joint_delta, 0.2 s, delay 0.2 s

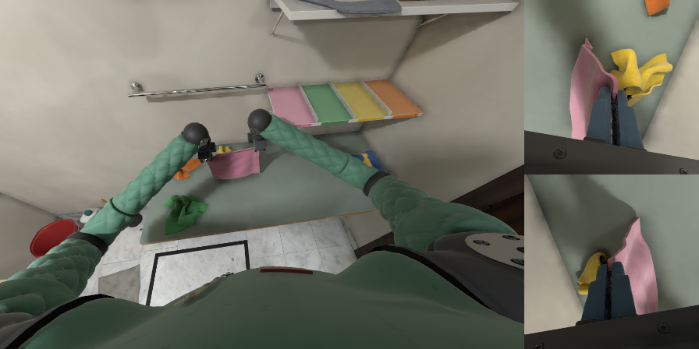R joints 40 31 -53 116 35 -101 -31, 709 -78 1008, 34 1 -94, -94 0 -34, 3. L joints 31 34 -44 117 32 -98 -39, 710 149 978, 34 -1 -94, 94 1 34, 4. Torso joints 854. Base. Head -9 54. Camera 136 -10 1603, 57 -9 -82, -15 -99 0

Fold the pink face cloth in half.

R460515479519466524517498 L455516483518468531516499 B500500500 E500499
